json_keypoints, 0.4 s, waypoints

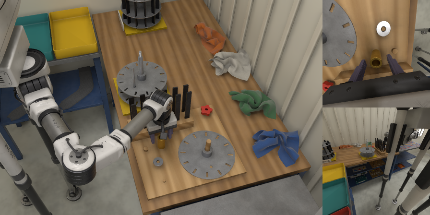R 666 -54 892, 0 1 -100, -96 -26 0, 59. Base. Camera 616 -812 1987, 4 64 -77, 100 -7 0
{"arm": {"points": [666.1, -54.6, 1011.7, 704.2, -43.5, 891.7, 627.5, -64.5, 891.7]}, "base": [0.0, 0.0, 0.000]}

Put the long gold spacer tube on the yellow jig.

{"arm": {"points": [666.0, -54.9, 1011.4, 684.9, -49.0, 891.4, 646.9, -59.4, 891.4]}, "base": [-0.1, -0.2, 0.000]}
